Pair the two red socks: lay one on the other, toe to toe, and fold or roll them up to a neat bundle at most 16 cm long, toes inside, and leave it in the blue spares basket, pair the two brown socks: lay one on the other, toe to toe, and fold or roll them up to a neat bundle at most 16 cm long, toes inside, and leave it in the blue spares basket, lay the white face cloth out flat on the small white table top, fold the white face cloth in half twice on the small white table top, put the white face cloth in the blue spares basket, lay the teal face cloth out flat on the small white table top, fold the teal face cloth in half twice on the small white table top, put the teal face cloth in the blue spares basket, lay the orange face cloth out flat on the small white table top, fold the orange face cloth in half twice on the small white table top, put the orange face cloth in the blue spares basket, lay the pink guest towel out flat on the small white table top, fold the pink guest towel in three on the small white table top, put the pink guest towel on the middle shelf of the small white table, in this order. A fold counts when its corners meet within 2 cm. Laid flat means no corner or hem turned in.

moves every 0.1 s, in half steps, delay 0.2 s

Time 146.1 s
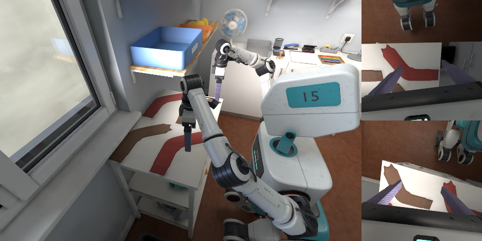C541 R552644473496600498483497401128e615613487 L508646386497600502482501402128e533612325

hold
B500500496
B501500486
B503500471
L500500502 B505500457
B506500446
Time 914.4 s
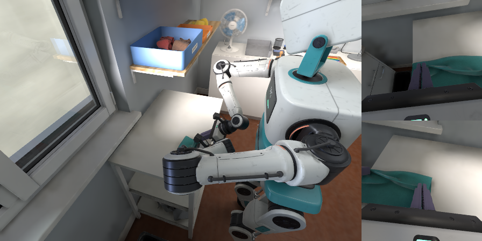C541 R515676415434570527534496594003e552605467 L492677374435573518527500596004e499588309

R502500500500500500515 L492502503500500500514
R502500500500500500511 L492500501500500500510
R502500500500500500523 L496500498500500500522
R502500502 L500500496
R502498504500500500516 L500500496500500500526
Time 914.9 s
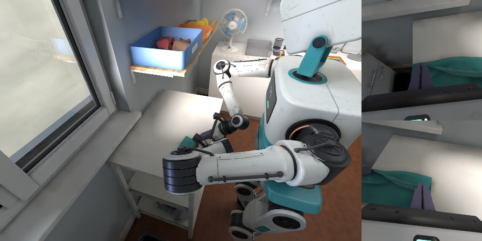C541 R516676415434570527534496594017e552605467 L490677374435573518527500596004e500588309

R501496506 L500498496
R501494506 L498494496
R499486506 L498484496
R497474506 L500472496
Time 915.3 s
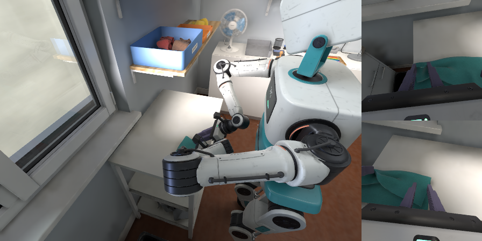C541 R516675416434570527534496594034e552605468 L491677374435573518527500596034e500587308

R495460506e494460503 L502460496e501468488
R493454507e488440499 L504458496e501464490
R496468504e492458495 L502472496
hold
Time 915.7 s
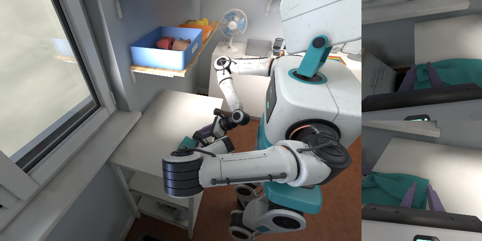C541 R515668417434570527534496594034e552596470 L491669373435573519527500596035e500581305

hold
hold
L494508497497502492493
L488516497496506483484
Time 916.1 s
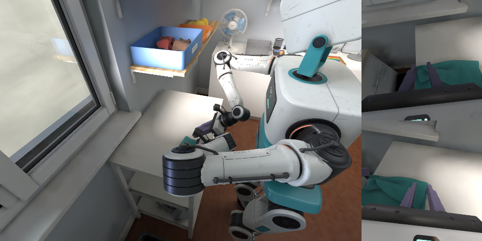C541 R515666418434570527534496594034e551595470 L491667372435573518527500596035e500580305

L483524494494508477500e511490455
L483534492493508475478e511508457
L486538497492506479500e505522468
L490542499494504483500e502532482
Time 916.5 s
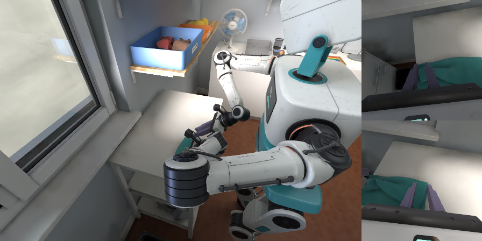C541 R515666418434570527534496594034e551595470 L488672371445582517531500595013e502578299

L494544499497502488500
L498544498499502494500
L502536498
L502524500500500500503
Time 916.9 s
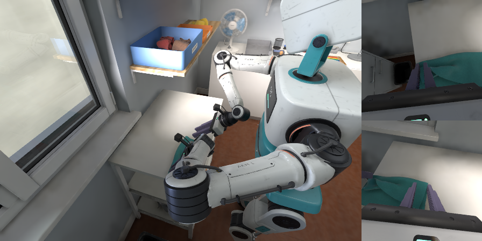C541 R515666418434570527534496594034e551594470 L486681371456588515533500594013e502584295

L502512500
hold
L500500500500500500494
hold
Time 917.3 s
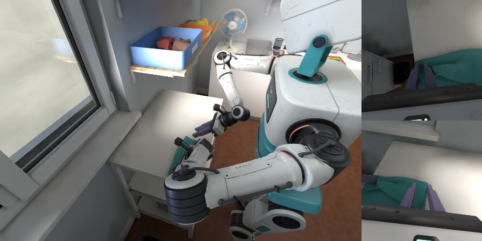C541 R515666418434570527534496594034e551595470 L487686371456589515534501594015e502588296

hold
hold
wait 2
L504500496
L509500495
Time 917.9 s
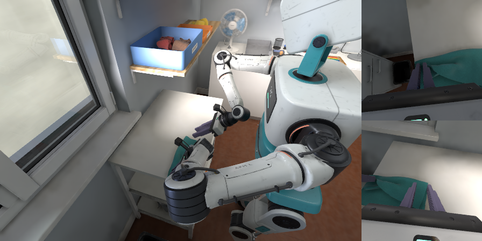C541 R515666418434570527534496594034e551595470 L487686371456589515534501594009e502588296

L513502493
L517504492
L519504492
L517502492
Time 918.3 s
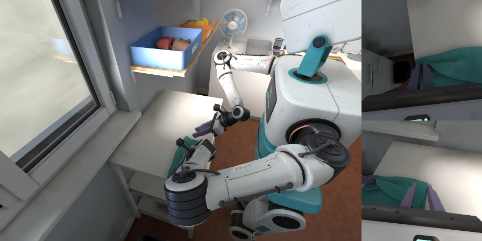C541 R515666418434570527534496594034e551595470 L489686370456589515534501594009e502588295

L517500492e500498496
L517500492
L517500492
L517502488e505514488
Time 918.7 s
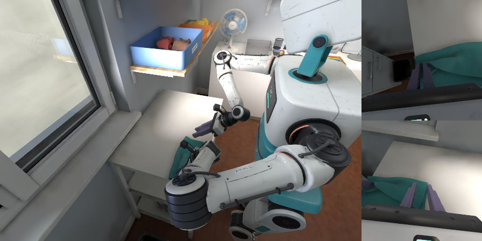C541 R515666418434570527534496594034e551594470 L493686368456588515534500594009e502589294

L517502490e506518485
L517500492e506516485
L517500492e505514488
L519500492e503508494
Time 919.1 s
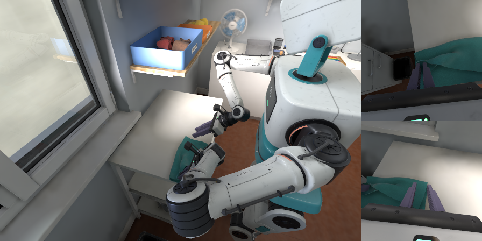C541 R515666418434570527534496594034e551595470 L496686366456589515534500594009e503592292

L513500495
L508500497
L504500496
hold
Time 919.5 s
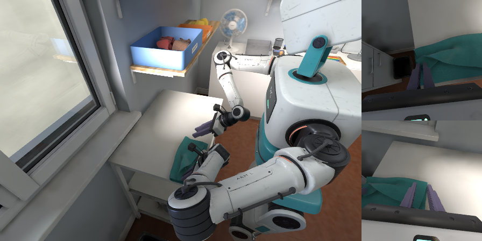C541 R515666418434570527534496594034e551595470 L499686364456589515534500594009e504593290

hold
hold
L500492500500500498500
L500482500500500498503
L500476500498500496503
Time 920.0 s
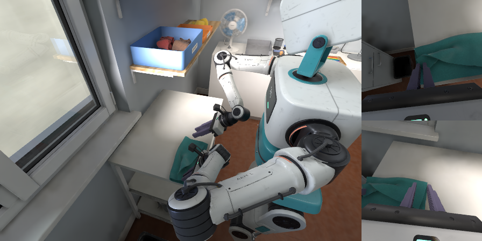C541 R515666418434570527534496594034e551595470 L500686364456589515534500594009e504594290

L496474502497500494503
L490474503497500494503
L483476504499500494491
L479480506499500492500
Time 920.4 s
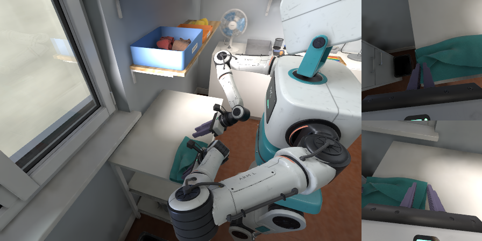C541 R515666418434570527534496594034e551595470 L499681364459590514534501594009e504590288

L475486507497500492500e499476508
L471494509497500494500e497480514
L469500511497500492500
L471506509497500492500
